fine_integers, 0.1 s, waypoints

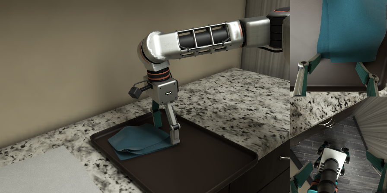R 418 29 1159, 0 0 -100, 51 -86 0, 144. L 406 592 940, 5 -8 -100, 85 53 0, 103. Camera -339 528 1376, 91 15 -39, 14 -99 -5
41768,2851,115873,-30276,-8339,-3,14388,40605,59185,93971,14879,26695,-699,10278

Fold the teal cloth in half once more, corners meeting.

41789,2867,115864,-30301,-8265,-1,14393,40593,59194,94971,14805,26753,-788,10275
